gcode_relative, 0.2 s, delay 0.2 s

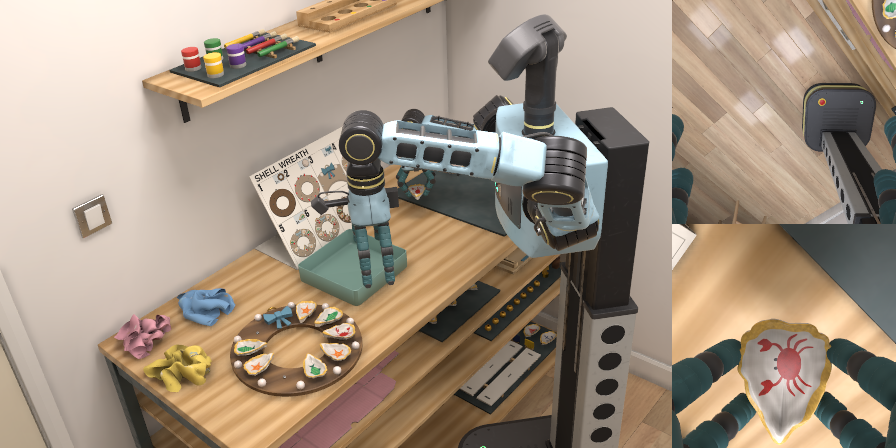R 226 -561 112, -1 -1 -100, -99 10 1, 46, tips 19 -30 131, 19 32 131, -19 25 131, -19 -24 130. L 452 356 525, 0 0 -100, 0 -100 0, 112, tips 19 66 131, 19 -66 131, -19 -66 131, -19 66 131. Base. Camera 538 1400 1242, -2 -85 -53, -99 9 -10

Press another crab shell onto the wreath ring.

T1 G91 G1 X32.9 Y31.0 Z0.4 A-0.1 B0.2 C5.7 S31.4
